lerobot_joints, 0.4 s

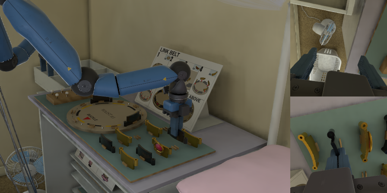R joints 25 30 71 0 -101 65, 559 -441 79, 0 0 -100, -100 0 0, 7. L joints 37 12 101 0 -113 -37, 418 467 96, 0 0 -100, 0 -100 0, 94. Torso joints 672. Base. Camera -216 -1350 648, 54 77 -34, 82 -57 2
{"right_j1.pos": 25.2, "right_j2.pos": 29.6, "right_j3.pos": 71.4, "right_j4.pos": 0.1, "right_j5.pos": -101.1, "right_j6.pos": 64.6, "right_grip.pos": 7, "left_j1.pos": 36.7, "left_j2.pos": 12.4, "left_j3.pos": 100.7, "left_j4.pos": 0.0, "left_j5.pos": -113.1, "left_j6.pos": -36.7, "left_grip.pos": 100, "t1.pos": 671.8, "forward.pos": 0.0, "left.pos": 0.0, "turn_left.pos": 0.0}

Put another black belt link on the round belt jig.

{"right_j1.pos": 24.7, "right_j2.pos": 29.8, "right_j3.pos": 75.1, "right_j4.pos": 0.1, "right_j5.pos": -104.9, "right_j6.pos": 61.8, "right_grip.pos": 0, "left_j1.pos": 36.7, "left_j2.pos": 12.4, "left_j3.pos": 100.7, "left_j4.pos": 0.0, "left_j5.pos": -113.1, "left_j6.pos": -36.7, "left_grip.pos": 100, "t1.pos": 671.8, "forward.pos": -0.1, "left.pos": 0.2, "turn_left.pos": 0.0}
